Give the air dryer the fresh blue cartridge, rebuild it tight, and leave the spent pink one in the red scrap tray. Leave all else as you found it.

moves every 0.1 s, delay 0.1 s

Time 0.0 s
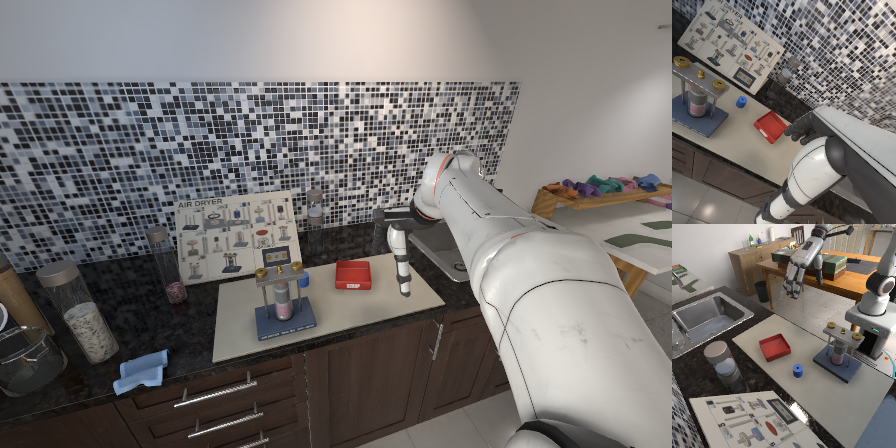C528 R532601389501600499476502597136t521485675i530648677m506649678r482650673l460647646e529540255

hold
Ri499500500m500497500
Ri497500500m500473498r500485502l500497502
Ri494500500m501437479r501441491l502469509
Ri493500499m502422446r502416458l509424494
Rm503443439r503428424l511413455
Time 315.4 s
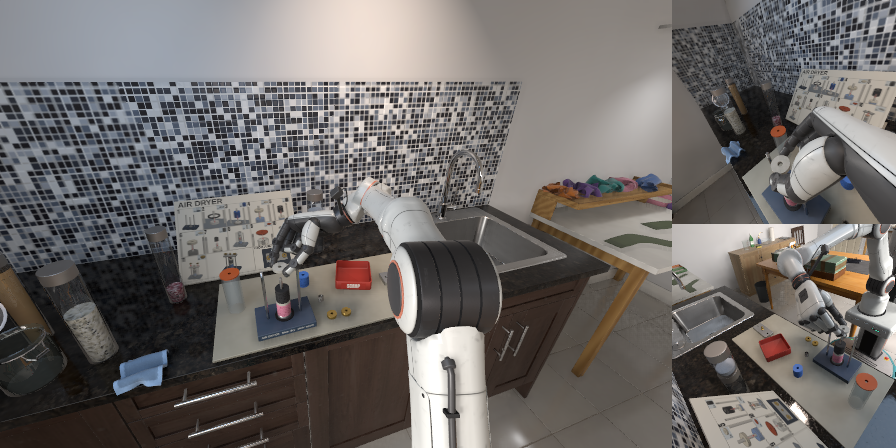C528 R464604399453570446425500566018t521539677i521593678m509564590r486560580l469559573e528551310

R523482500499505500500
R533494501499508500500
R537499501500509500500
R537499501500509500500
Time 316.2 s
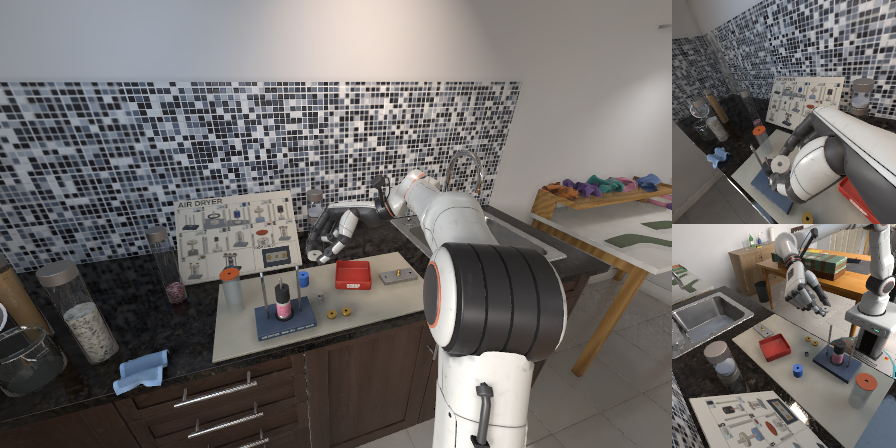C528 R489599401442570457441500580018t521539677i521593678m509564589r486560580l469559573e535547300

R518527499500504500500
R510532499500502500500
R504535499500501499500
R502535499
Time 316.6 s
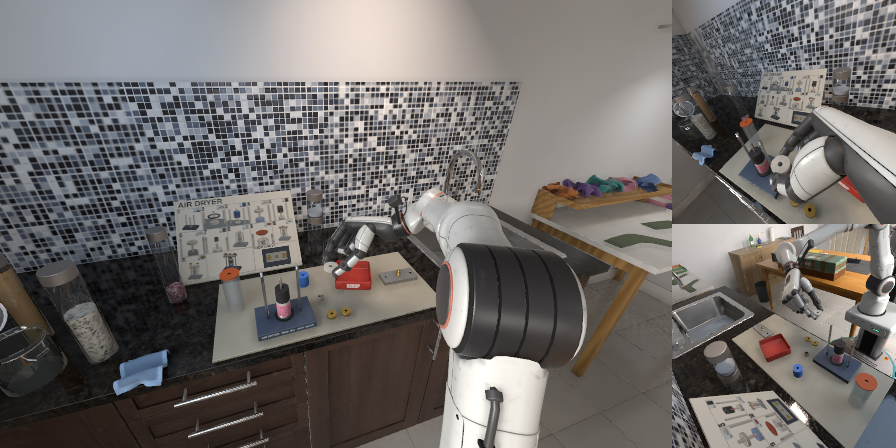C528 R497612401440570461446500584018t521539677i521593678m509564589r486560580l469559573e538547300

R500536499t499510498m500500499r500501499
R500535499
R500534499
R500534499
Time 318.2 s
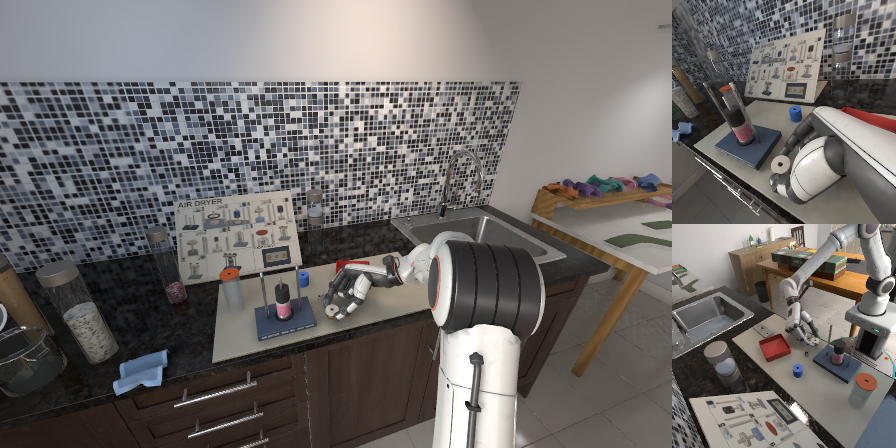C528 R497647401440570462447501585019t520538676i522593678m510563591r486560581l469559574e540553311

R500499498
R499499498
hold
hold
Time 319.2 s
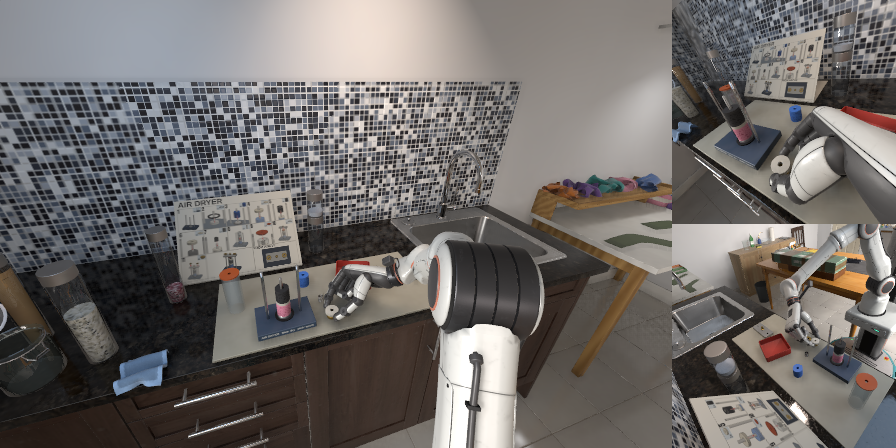C528 R497647401440570462447501585019t521538676i522593678m510563595r486559584l469557576e540553312

R501502499
R500502499
R500501499
R500501499
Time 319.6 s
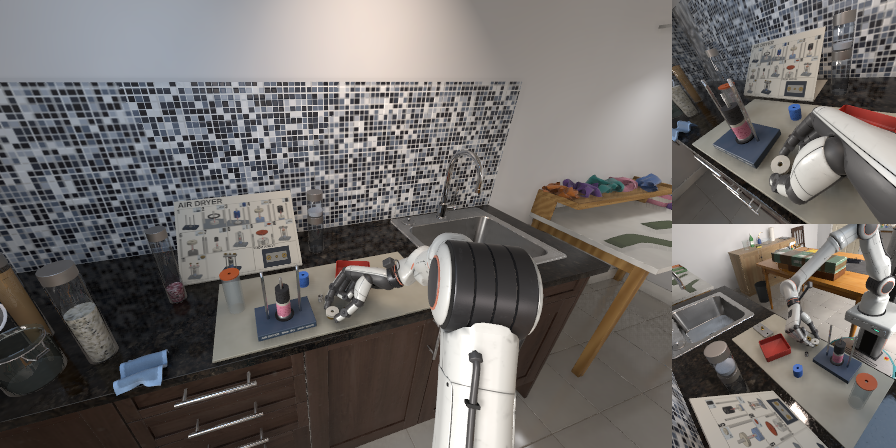C528 R497649401440570461447501585019t521538676i522593678m510563595r486559584l469557577e540554312

R500501499
R500502499
R500499499t500506499m499500499r500500499
Rl501501499
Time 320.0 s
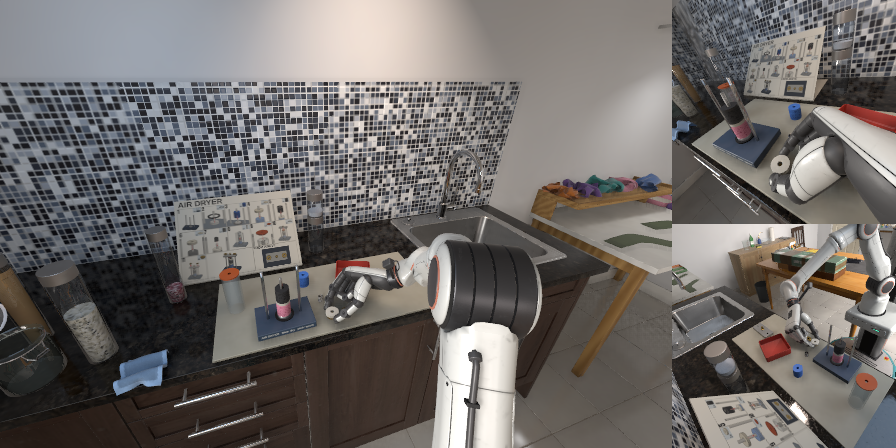C528 R497649401440570462447501585018t522538676i522593678m510563595r486559584l469557577e540554313

hold
Ri500494499m500500499r499501499
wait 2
Rt500503499i500497499
Rt501500500i501500500r501500500
Rt500499500i500501500
Rt500498500i500502500
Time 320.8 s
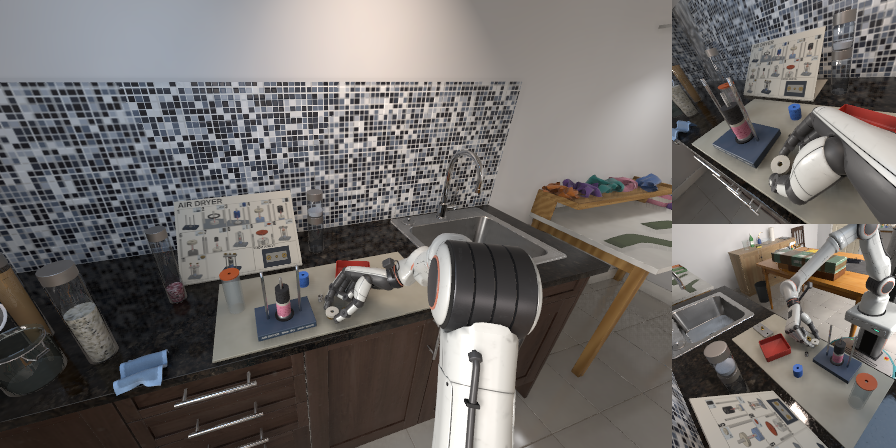C528 R497649401440570462447501585020t522537677i522594678m509563594r486560583l470558576e540554312

R500499498t500498500i500502500
Rt500497500i500503500
Rt500496500i500506500m500500503r499499503l500499502
Rt500497500m500501505r499500505l499500504
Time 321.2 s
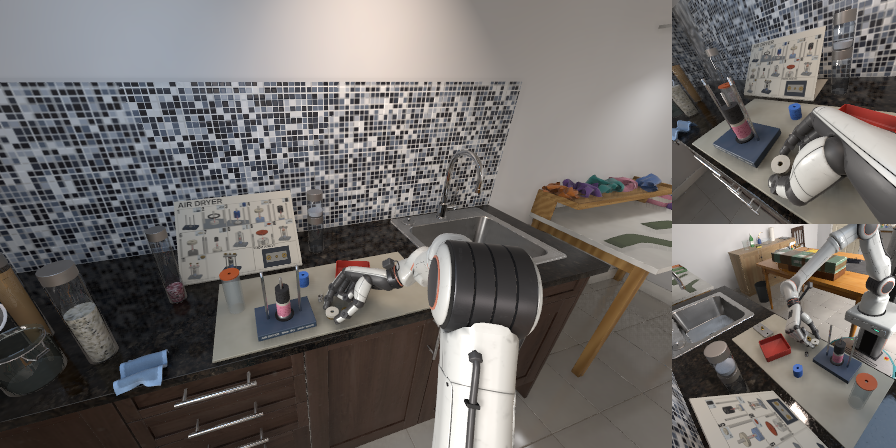C528 R497649401440570462447501585025t522534676i522597678m509563594r486559584l470558576e540553312

Rm500501506r499501505l499500505
Rm500501505r500501504l500500504
R500498499r500500503
R500497499m500500503l501500502
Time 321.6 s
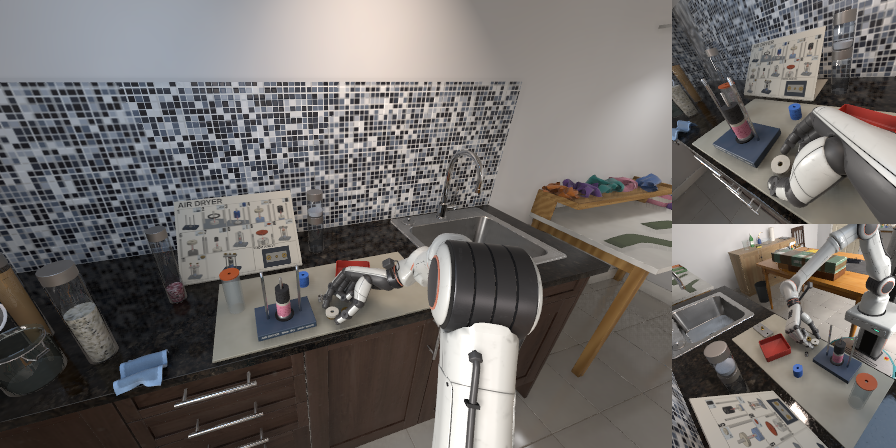C528 R497649401440570462447501585029t522532676i522601678m509564601r486560590l469558581e540553312

R500494499m500500503r500499502l500499502
R500491499
R501490499m500499502r500499502l500499501
R501490499m500499502l501499501
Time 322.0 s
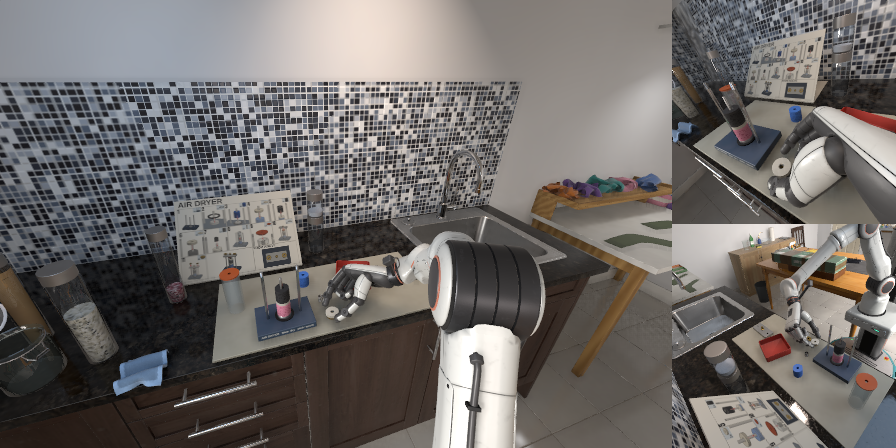C528 R497646401440570462447501585029t522532676i522601678m509563603r486559592l469557583e540553311

R500492499r500499501
R500494499r500499501l501499501
R500496499r500499501
R500498499r500499501
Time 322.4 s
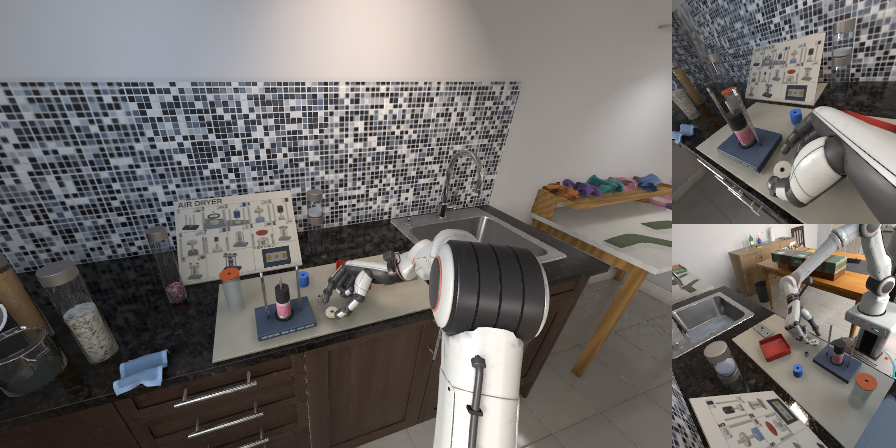C528 R498643401440570462447501585028t522532676i522601678m509562605r486558593l470555584e540552310

hold
hold
R500496499
R500492499
R501486499
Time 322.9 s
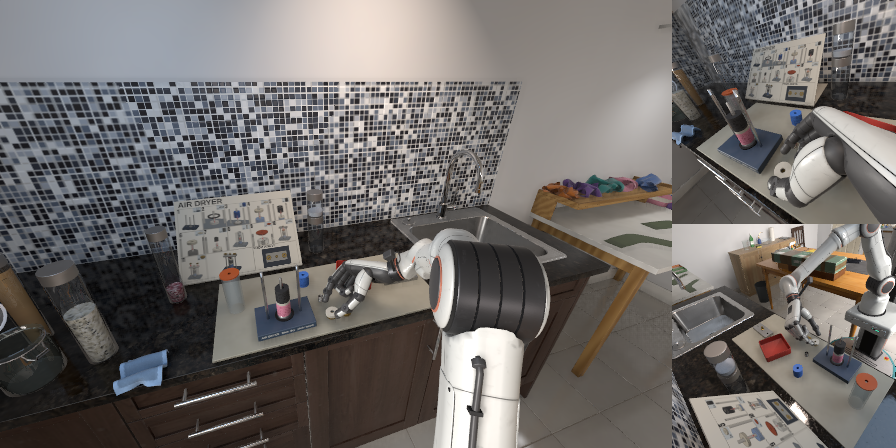C528 R497642401440570462447501585028t522532676i522601678m509562605r486557594l470555584e539552309

R501480499
R501472499
R500467499
R500466499
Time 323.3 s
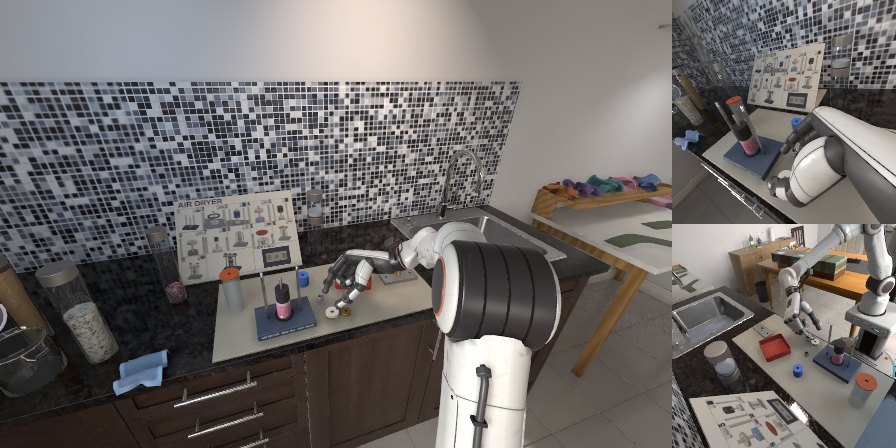C528 R498631401440570462447501585028t522532676i522601678m509562605r486557594l470555584e539549305

R500465499
R500465499
R499465499
R498466498
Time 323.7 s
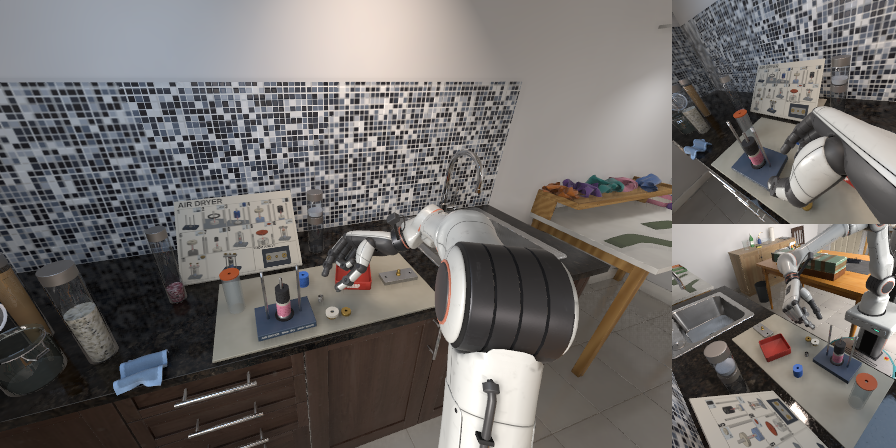C528 R498617401440570462447501585028t522532676i522601678m509562605r486557594l470555584e538547301

R496465499500499501500
R491468499500497500500
R484472499500495500500
R475479498500493501500
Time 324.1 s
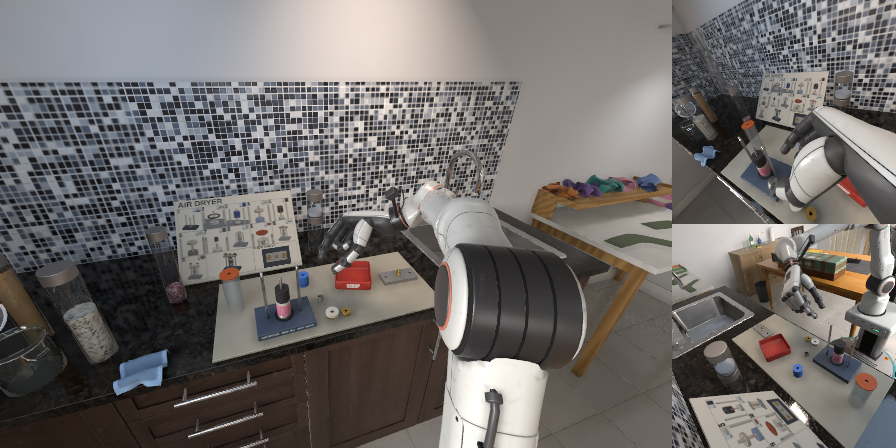C528 R493602401442571460444501583028t522532676i522601678m509562605r486557594l470555584e536546299

R469488497500492501500
R466495497500492500500
R466499497500492501500
R465500498500492501500
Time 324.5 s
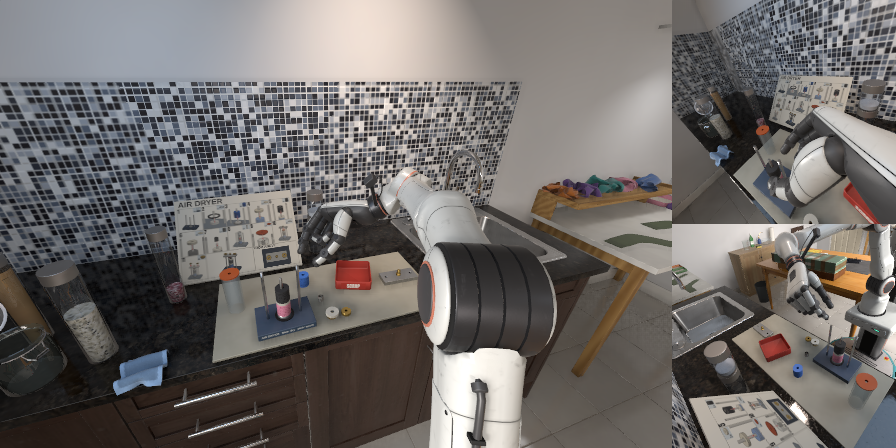C528 R481599400447571453435501576028t522532676i522601678m509562605r486557594l470555584e534548302

R466500498500492501500
R468503497500492501500
R472510497500493501500
R483520498500496501500
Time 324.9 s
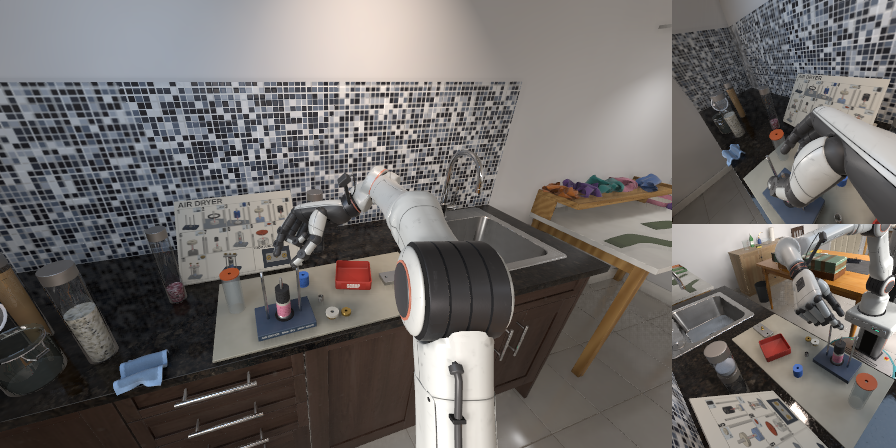C528 R465601399454570446424501566028t522532676i522601678m509562605r486557594l470555584e528552310

R495527499
R501530499
R501528499
R501523499
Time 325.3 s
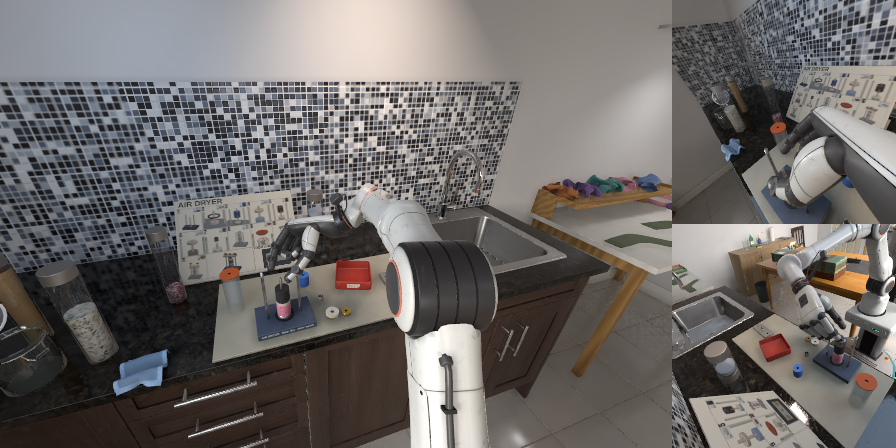C528 R463612398454570445424500565028t522532676i522601678m509562605r486557594l470555584e528553312

R501517499
R501511499
R501507499
hold
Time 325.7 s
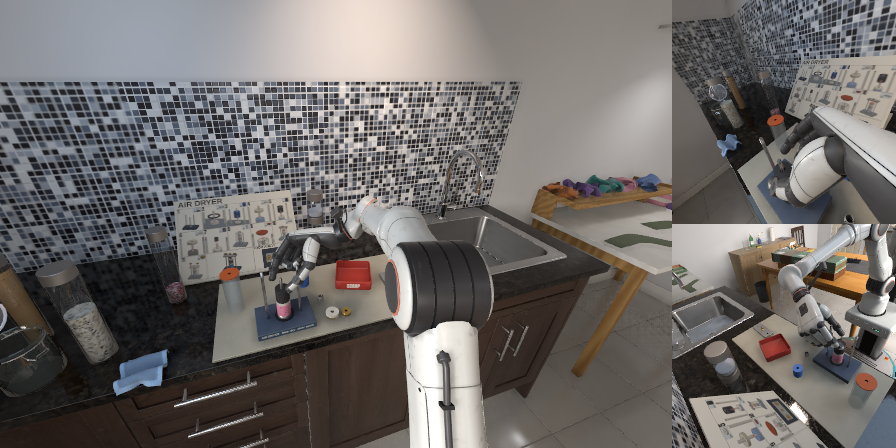C528 R463619399454570445424500565028t522532676i522601678m509562605r486557594l470555584e528554313

hold
hold
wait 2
R500500499
R500501499
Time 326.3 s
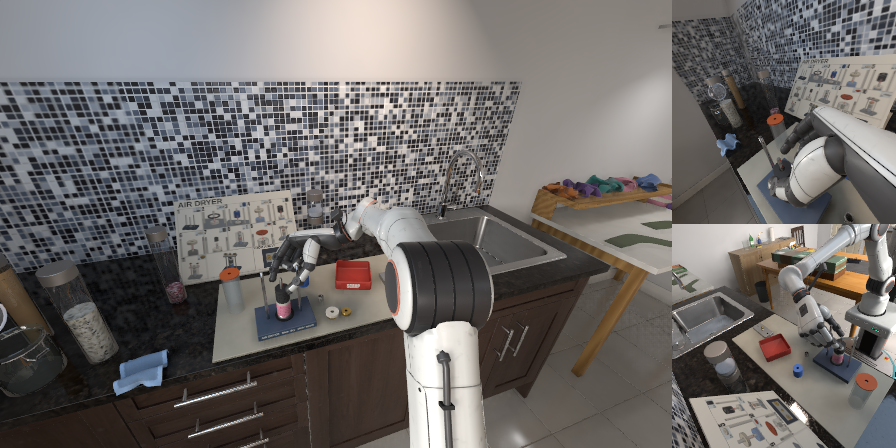C528 R463620398454570446424500565028t522532676i522601678m509562605r486557594l470555584e528554313

R501503499
R501504499
R501504499
R501504499
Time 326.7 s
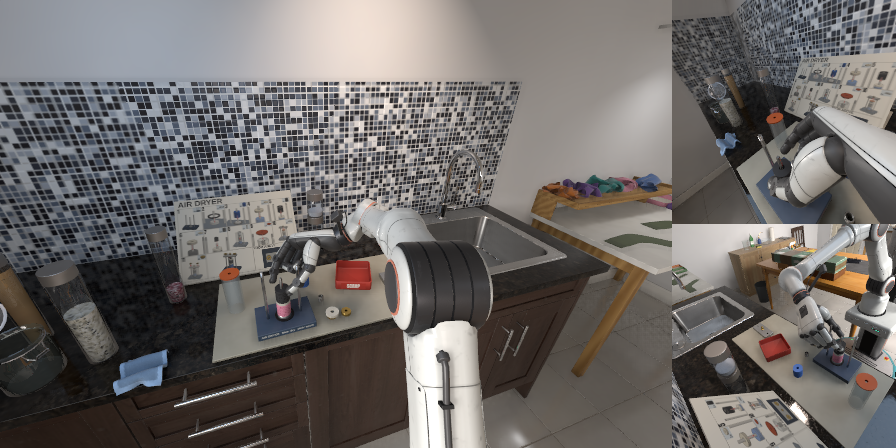C528 R463622398454570445424500565028t522532676i522601678m509562605r486557594l470555584e528554314

R501505499
R501505499
R500505499
R500504499
